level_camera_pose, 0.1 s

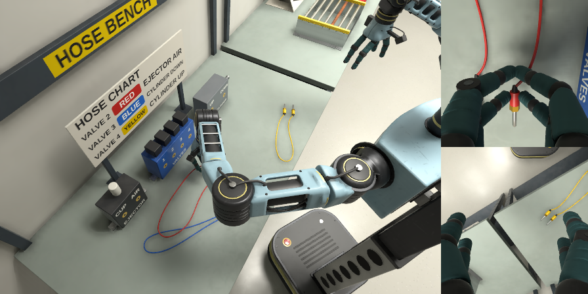R 503 598 792, 0 100 0, -87 0 -48, 112, tips 19 -66 131, 19 66 131, -19 66 131, -19 -66 131. L -59 859 508, -10 99 -14, -83 0 55, 0, tips 19 6 130, 19 -5 130, -19 -12 130, -19 13 130. Base. Camera 913, 1 82 57, 100 -1 0
R626650448500600500413500452112t500500500i500500500m500500500r500500500 L485715377490599486417500555000t500500500i500500500m500500500r500500500 B500500500

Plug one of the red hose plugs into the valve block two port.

L485714377491598485417500555000t500494497i500511494m500511495r500488495
